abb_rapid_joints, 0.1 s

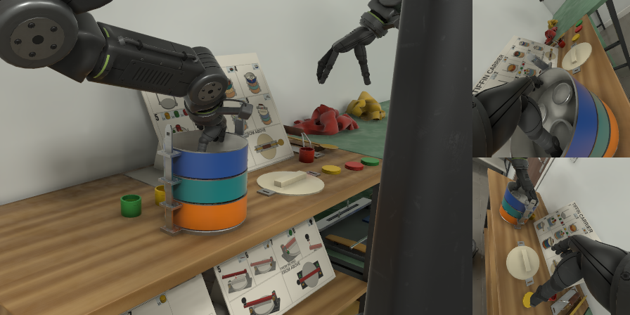R joints 45 44 -53 91 83 -64 -42, 513 -156 244, 1 0 -100, 28 96 0, 81, tips 13 -10 103, 18 89 104, 3 89 105, -11 90 102, -24 88 86. L joints 10 55 -60 120 -2 -49 51, 372 172 124, 12 7 -99, -90 43 -8, 81, tips 1 23 93, 15 -112 88, 3 -112 90, -12 -113 87, -26 -105 69. Torso joints 937. Base. Camera -537 379 414, 92 -26 -29, -26 -96 3
T_ROB_R: MoveAbsJ [44.9,43.6,-53.0,91.4,82.9,-63.7,-42.2], vmax, fine, tool0;
T_ROB_R: g_MoveTo 80.6;
T_ROB_R: Set_thumb [12.6,-10.3,103.3];
T_ROB_R: Set_index [17.8,89.0,104.3];
T_ROB_R: Set_middle [3.3,89.5,105.3];
T_ROB_R: Set_ring [-10.5,89.9,102.2];
T_ROB_R: Set_little [-23.7,87.8,85.8];
T_ROB_L: MoveAbsJ [10.4,54.9,-60.2,120.1,-1.8,-48.6,50.8], vmax, fine, tool0;
T_ROB_L: g_MoveTo 80.6;
T_ROB_L: Set_thumb [1.0,23.0,92.8];
T_ROB_L: Set_index [15.5,-111.7,88.4];
T_ROB_L: Set_middle [3.0,-112.0,89.5];
T_ROB_L: Set_ring [-11.8,-112.5,86.5];
T_ROB_L: Set_little [-26.1,-105.5,69.4];
Set_torso [936.8];
Set_base [0.0,0.0,0.0];

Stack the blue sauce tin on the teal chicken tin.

T_ROB_R: MoveAbsJ [45.2,43.4,-53.0,91.0,82.9,-63.9,-42.3], vmax, fine, tool0;
T_ROB_L: MoveAbsJ [11.9,54.3,-61.4,117.7,1.5,-48.0,48.6], vmax, fine, tool0;
T_ROB_L: Set_thumb [10.8,49.5,64.3];
T_ROB_L: Set_index [27.5,-123.7,76.4];
T_ROB_L: Set_middle [4.1,-112.8,89.8];
T_ROB_L: Set_ring [-16.7,-126.5,72.8];
T_ROB_L: Set_little [-26.1,-105.5,69.3];
Set_torso [935.8];
Set_base [0.1,0.0,0.0];
